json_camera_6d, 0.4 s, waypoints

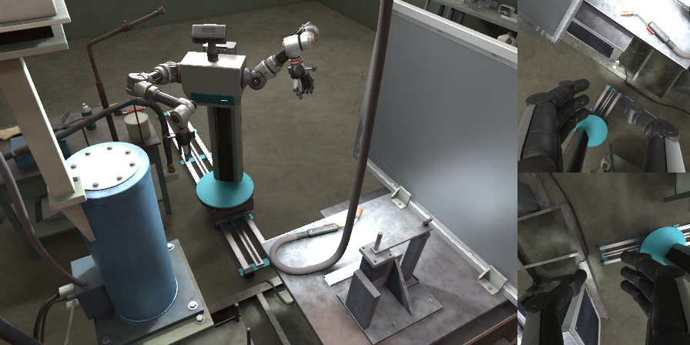R -365 -88 1956, 0 76 65, -27 -63 73, 45, tips 0 -32 145, 23 31 146, 0 31 146, -23 31 146. L 217 -383 1876, 28 83 48, -59 54 -60, 39, tips 0 29 145, 23 -28 147, 0 -27 146, -23 -28 147. Base. Camera 1528, 0 -76 -65
{"right": {"position": [-0.365, -0.088, 1.956], "rotation": [-0.962, 0.174, -0.209, -0.272, -0.628, 0.730], "gripper": 0.045, "thumb": [0.000, -0.032, 0.145], "index": [0.023, 0.031, 0.146], "middle": [0.000, 0.031, 0.146], "ring": [-0.023, 0.031, 0.146]}, "left": {"position": [0.217, -0.383, 1.876], "rotation": [0.761, 0.112, -0.639, -0.586, 0.542, -0.603], "gripper": 0.039, "thumb": [0.000, 0.029, 0.145], "index": [0.023, -0.028, 0.147], "middle": [0.000, -0.027, 0.146], "ring": [-0.023, -0.028, 0.147]}, "base": [0.000, 0.000, 0.000]}

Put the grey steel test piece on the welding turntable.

{"right": {"position": [-0.365, -0.089, 1.956], "rotation": [-0.962, 0.174, -0.208, -0.272, -0.627, 0.730], "gripper": 0.046, "thumb": [0.000, -0.033, 0.145], "index": [0.023, 0.031, 0.146], "middle": [0.000, 0.031, 0.146], "ring": [-0.023, 0.031, 0.146]}, "left": {"position": [0.217, -0.384, 1.877], "rotation": [0.761, 0.112, -0.639, -0.585, 0.542, -0.603], "gripper": 0.039, "thumb": [0.000, 0.030, 0.145], "index": [0.023, -0.028, 0.147], "middle": [0.000, -0.027, 0.146], "ring": [-0.023, -0.028, 0.147]}, "base": [-0.105, -0.077, 0.090]}
